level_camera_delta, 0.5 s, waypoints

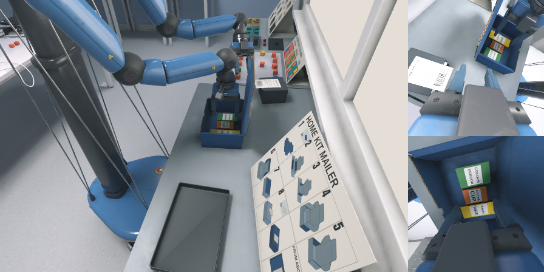R 60 589 782, 1 100 1, 99 -1 -13, 77. L 150 519 985, 4 71 -71, -99 -9 -14, 45. Base. Camera 675, -3 67 74, 100 4 0

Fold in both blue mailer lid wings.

R482458393518513500471 L500500500500500500500 B500500500
